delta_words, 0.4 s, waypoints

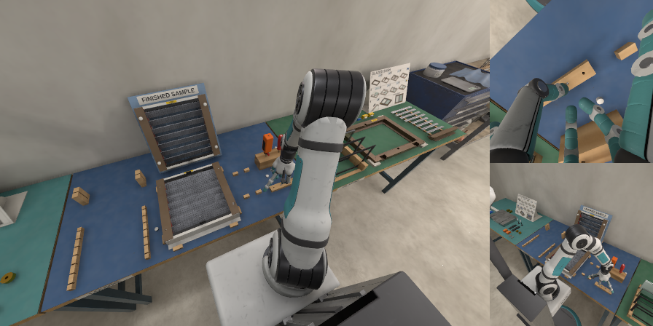R 185 759 536, -1 100 0, -40 0 92, 24, tips 0 -20 147, 113 -37 129, 11 16 146, -12 16 147, -113 -37 129. Base. Camera 846, 0 77 64, 100 0 0

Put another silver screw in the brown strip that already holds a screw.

R right 14 down 11 away 4 tipright 1 open 1t500500500i500500500m500500500r500500500l500500500 B500499500
